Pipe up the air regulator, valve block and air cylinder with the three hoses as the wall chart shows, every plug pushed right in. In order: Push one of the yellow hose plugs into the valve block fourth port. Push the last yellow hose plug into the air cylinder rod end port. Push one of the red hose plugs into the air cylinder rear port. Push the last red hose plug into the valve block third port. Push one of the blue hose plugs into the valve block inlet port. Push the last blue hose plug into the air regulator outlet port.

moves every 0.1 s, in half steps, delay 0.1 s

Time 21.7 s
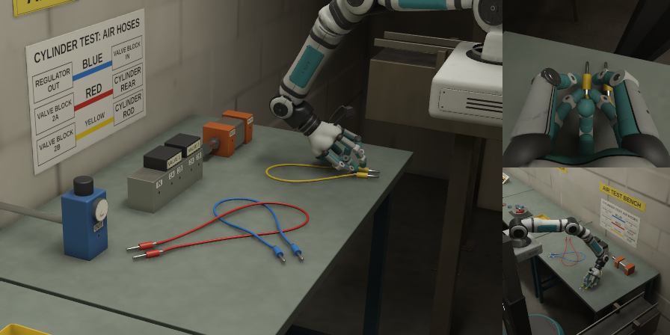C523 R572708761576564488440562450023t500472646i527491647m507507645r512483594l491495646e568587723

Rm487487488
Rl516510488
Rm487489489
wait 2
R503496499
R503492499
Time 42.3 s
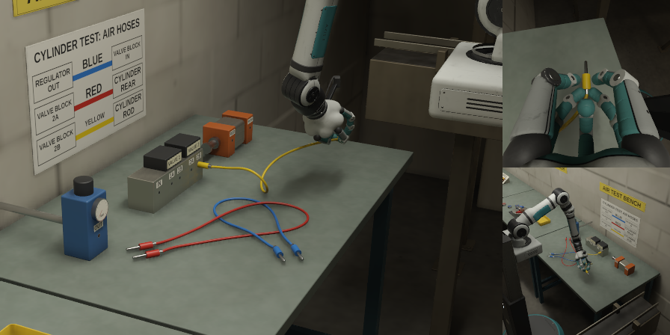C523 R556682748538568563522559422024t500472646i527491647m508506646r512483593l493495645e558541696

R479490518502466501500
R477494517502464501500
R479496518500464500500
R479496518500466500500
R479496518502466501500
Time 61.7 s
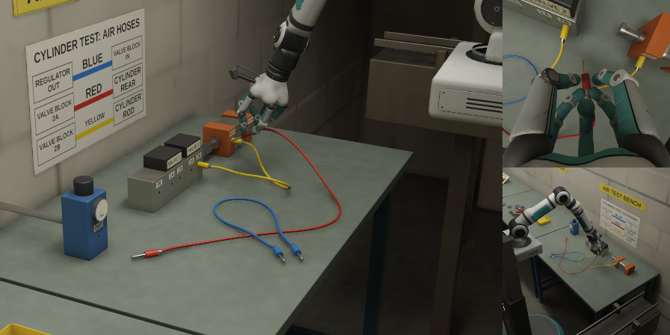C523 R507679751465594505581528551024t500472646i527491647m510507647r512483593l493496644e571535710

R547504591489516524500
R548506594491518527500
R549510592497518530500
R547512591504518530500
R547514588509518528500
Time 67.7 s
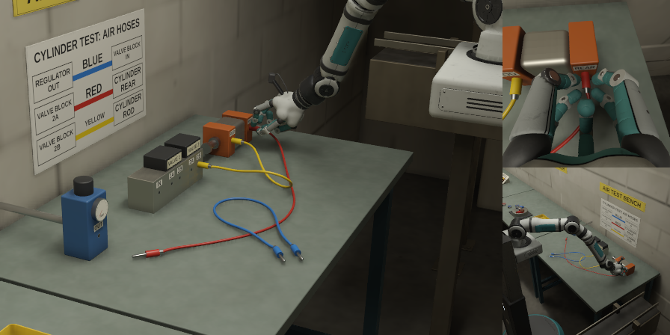C523 R511699807435567535576560526028t500472646i527491647m513512646r512483593l484493644e582574734

Rm496500500l502502502
Rm496499500
Rl503502501
hold
Rm499500500
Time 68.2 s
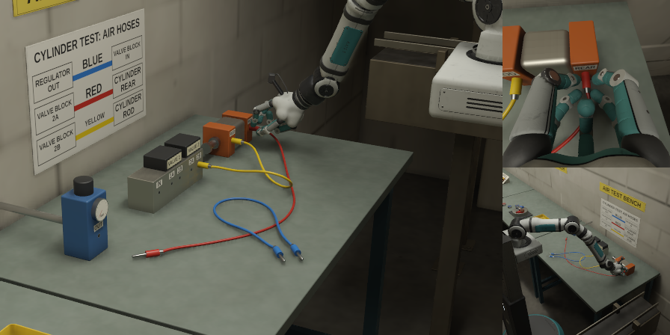C523 R511700807435567535576560526026t500472646i527491647m509511647r512483593l486495647e582574734

hold
hold
R511490492
R519480487
R519472483
R516468479498500499500
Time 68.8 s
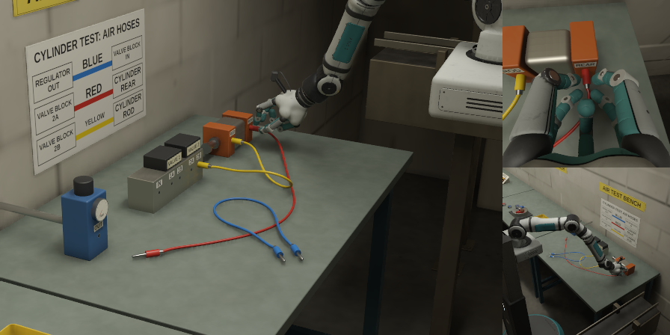C523 R514696805435567535576560526026t500472646i527491647m509512647r512483593l487495647e583568734

R513458473494498494500
R508450465491494492500
R498446446488490489500
R489448425485488482500
R479458410488486477500
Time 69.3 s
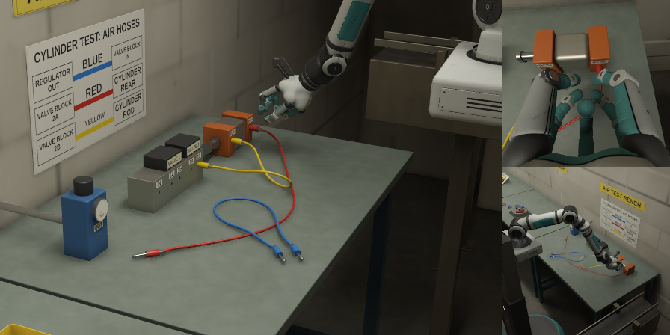C523 R515684792440576525580555525026t500472646i527491647m509512647r512483593l487495647e583551729

R475472401490484474500
R470482398494484474500
R469486400499484474500
R470488398505484475500
R471490396509482480500
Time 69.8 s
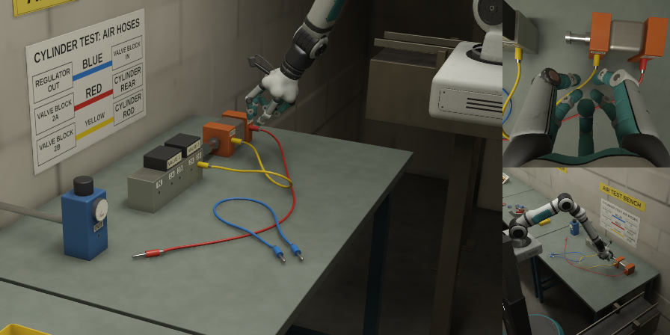C523 R507679765457589515586535536026t500472646i527491647m509512647r512483593l487495647e574538715

R471494396513482485500
R473496397515482486500
R473496397516480488500
R473498397518480489500
R475500398519478490500
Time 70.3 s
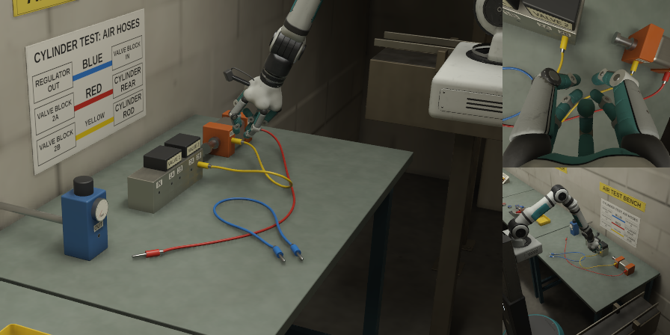C523 R499678737466591522581517556026t500472646i527491647m509512647r512483593l487496647e564532697

R475500398518478492500
R474500400519478495500
R475502401520478497500
R477502407516478504500
R479500410512478511500
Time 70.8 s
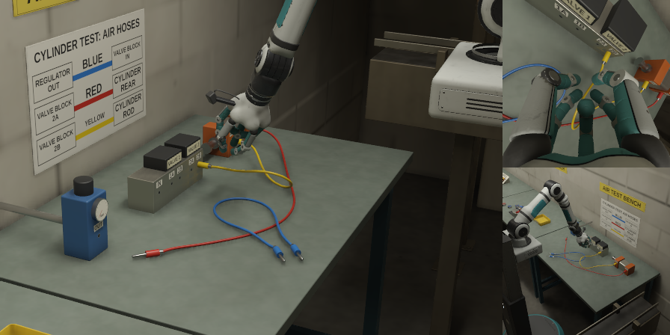C523 R491679709463587531568503574026t500472646i527491647m509512647r512483593l487496647e557531678

R479500415507478516500
R479502415501478519500
R480502413494478522500
R480502413487478523500
R481504416481478521500
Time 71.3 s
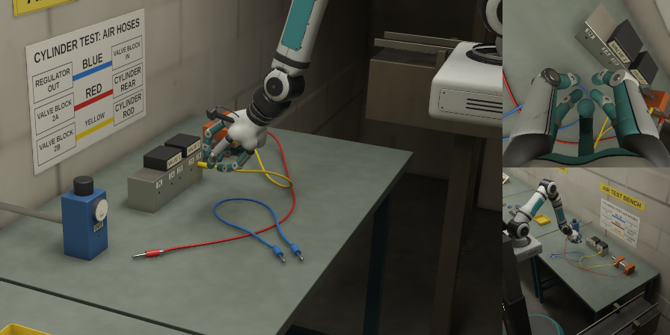C523 R485679684442579521550514586026t500472646i527491647m509512647r512483593l487496647e553533668

R480506422476480519500
R480508425472480517500
R479508426472482514500
R478512428471482511500
R480518429470482508500
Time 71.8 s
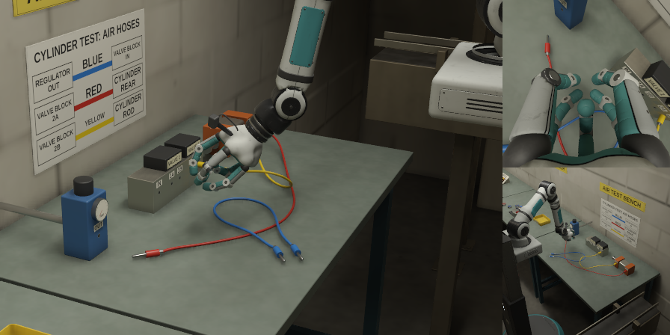C523 R478682661430571491530541586026t500472646i527491647m509512647r512483593l487496647e550539665

R482528435469482506500
R482540442471482502500
R487544454477486501500
R491538467482492499500
R496526482489496499500
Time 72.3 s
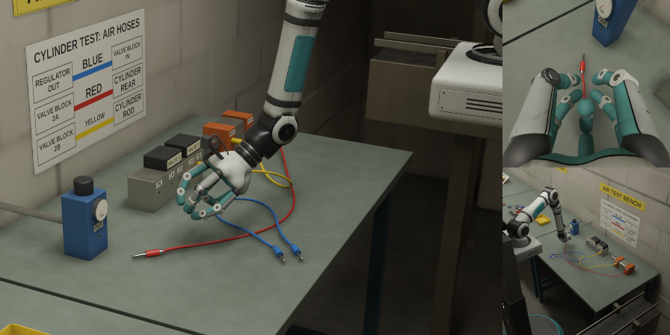C523 R474692645432565465519561577026t500472646i527491647m509512647r512483593l487496647e544553665

R500510496
hold
hold
hold
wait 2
R503498504
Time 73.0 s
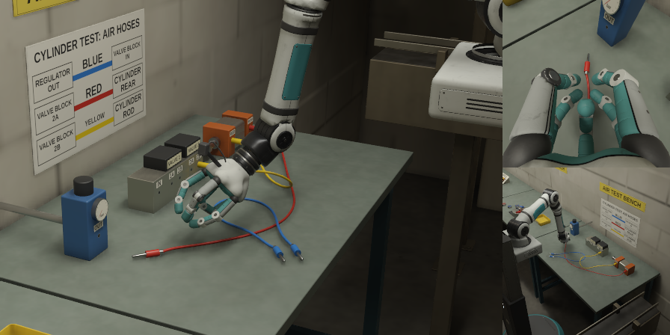C523 R473693644433564464518562576026t500472646i527491647m509512647r512483593l487496647e543555665

R503498506
R503498504
hold
hold
R485508489499502502500
R468518480499506502500
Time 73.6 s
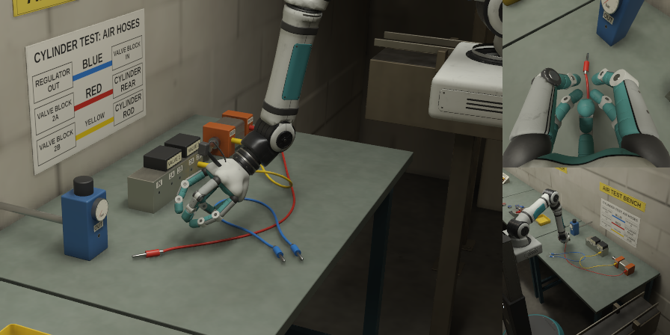C523 R473694644432564464518562576026t500472646i527491647m509512647r512483593l487496647e543556664

R456526473500510500500
R452530471502512501500
R462530478502510501500
R474526485500506500500
R484522491
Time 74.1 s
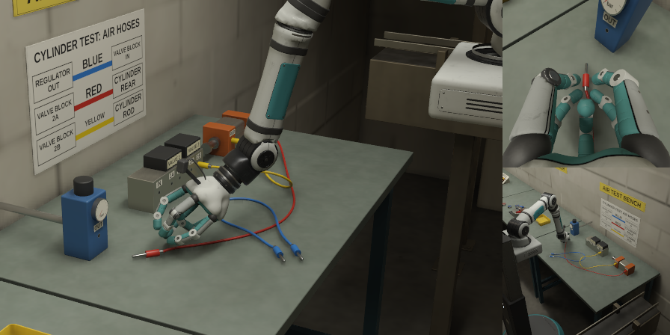C523 R461702637430564470525562575026t500472646i527491647m509512647r512483593l487496647e541567657

R493520496
R498516499
R498514499
R500508500
hold
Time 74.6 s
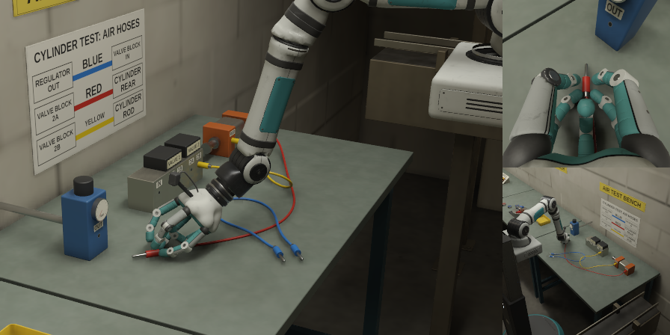C523 R459708636430564470525562574026t500472646i527491647m509512647r512483593l487495647e540572656

hold
Rm494492498l511504496
Rm490487492l516505492
Rm489485490l516506490
Rm488485488l518508487
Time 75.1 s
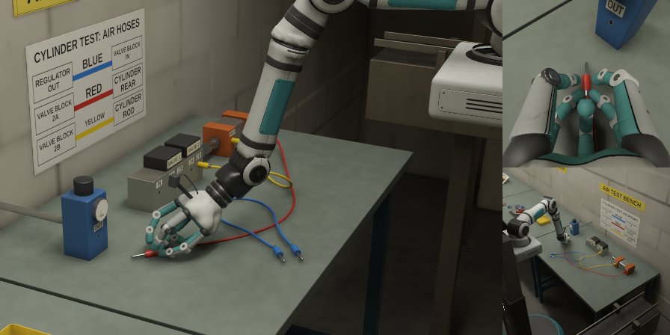C523 R459708636429564470525562574024t500472646i527491647m507509647r512483593l491496646e540572656

hold
Rm487488489l516510488
Rl515510488
hold
hold
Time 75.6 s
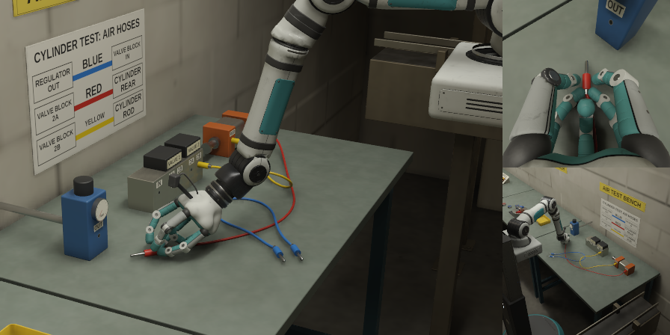C523 R459708636429564470525562574024t500472646i527491647m508506646r512483593l493494645e540572656

hold
R502496501
R502492501
R503486502
R503478502
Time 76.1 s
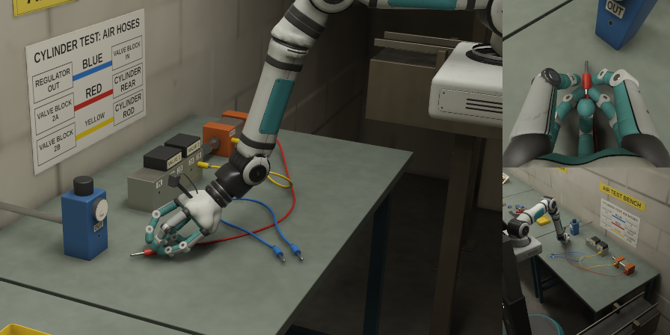C523 R459707636429564470525562574024t500472646i527491647m508506646r512483593l493494645e540571656

R502466501
R503458499
R503470499
hold
hold
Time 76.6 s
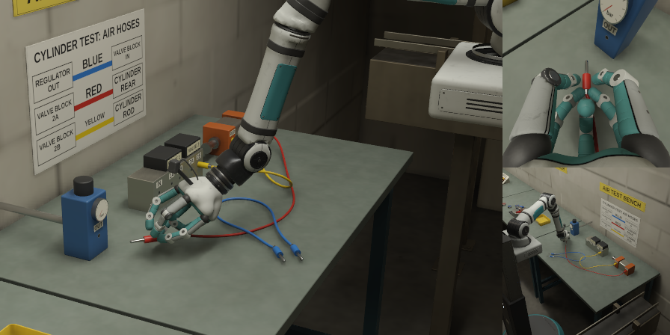C523 R459700636429564470525562574024t500472646i527491647m508506646r512483593l493494645e541565656

hold
R506478510499504502500
R512454520499506502500
R516434532500510500500
R521428544500516500500
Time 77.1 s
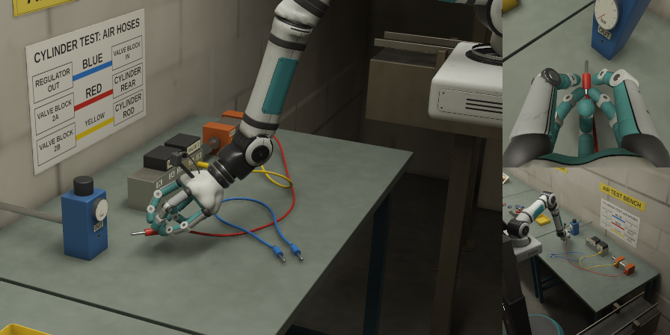C523 R460693639428564472527562573024t500472646i527491647m508506646r512483593l493494645e543556657

R529434558500518500500
R536448571500520500500
R541464583500522500500
R543478586500524500500
R543488586500526500500
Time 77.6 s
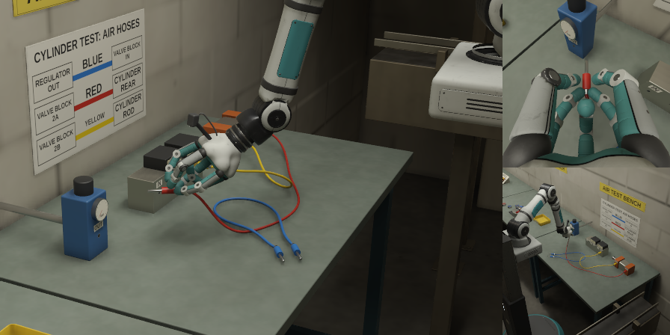C523 R469679658424564486541563567024t500472646i527491647m508506646r512483593l493494645e549542666

R544492585501526498500
R546496586501526498500
R545500587500526500500
R544504589500526500500
R544506589501526498500
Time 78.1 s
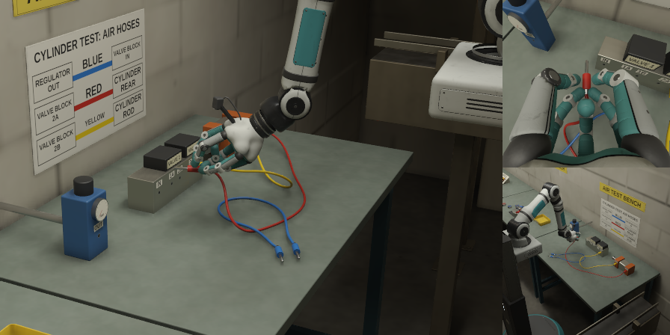C523 R480679683424564505556562554024t500472646i527491647m508506646r512483593l493494645e552539676

R543510586501526498500
R540518584500526500500
R534532581502524501500
R528544576502520501500
R522548563502516501500
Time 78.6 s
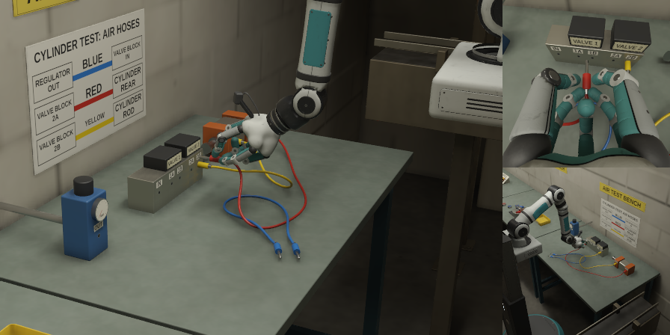C523 R490685707427565523568562540024t500472646i527491647m508506646r512483593l493494645e552545688

R514546549502514501500
R505540532500510500500
R499532522500506500500
R494524515
R492518509
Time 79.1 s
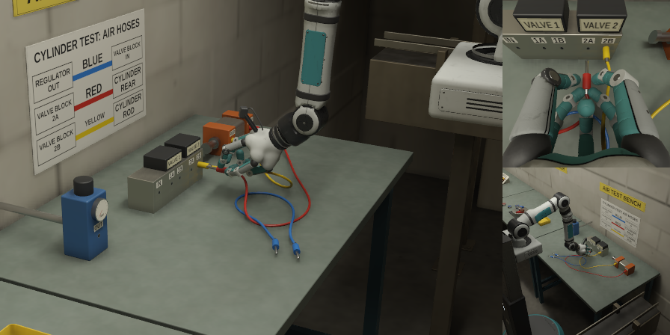C523 R492696718430564530571562534024t500472646i527491647m508506646r512483593l493494645e550556693

R495508504
hold
hold
hold
hold
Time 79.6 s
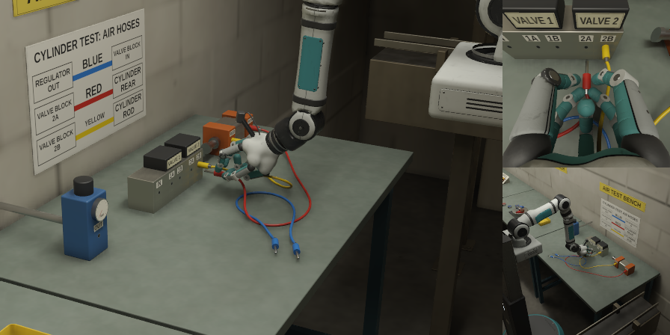C523 R490698718430564530571562534024t500472646i527491647m508506646r512483593l493494645e550557693

R490500506
R477502512
R473502512498498499500
R474500513
R480498512
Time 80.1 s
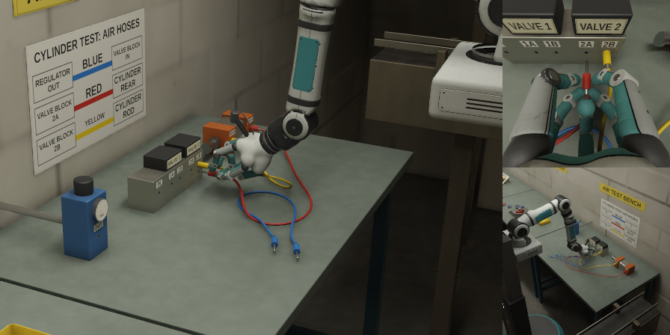C523 R485699721430565529571562534024t500472646i527491647m508506646r512483593l493494645e549559694

R486498508
R487496507
R487496507
R487496507
R487494507
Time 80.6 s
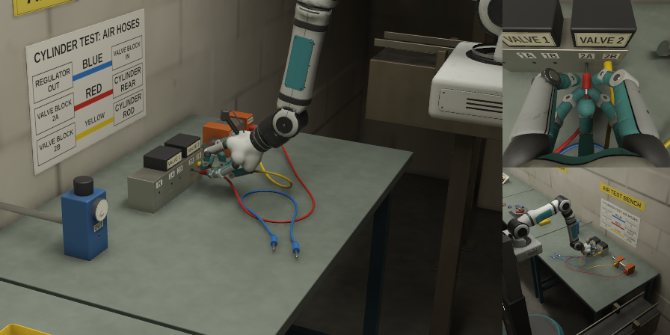C523 R480699723430565529571562534024t500472646i527491647m508506646r512483593l493494645e549560694

R486492508
R483492509
R481492510
R483494509
R480490512
